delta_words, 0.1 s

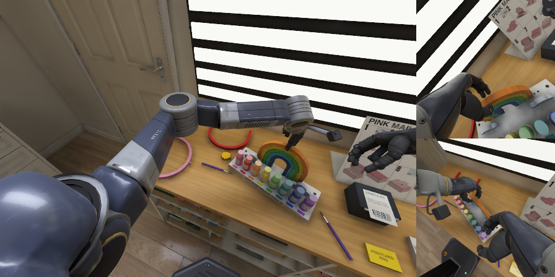R 408 351 245, -62 71 -34, 11 51 85, 33, tips 15 23 124, 23 71 125, 6 71 125, -10 40 66, -21 39 60. L 315 456 407, 0 100 0, -68 -1 -74, 24, tips 15 -27 125, 24 -67 125, 6 -66 125, -10 -40 66, -21 -39 60. Base. Camera 659, 0 72 70, 100 0 0

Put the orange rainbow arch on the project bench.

R right 0t500500500m500500500r500500500l500500500 L down 9 close 9t501489497i499505498m500504498r500500499l500500499 B500500500
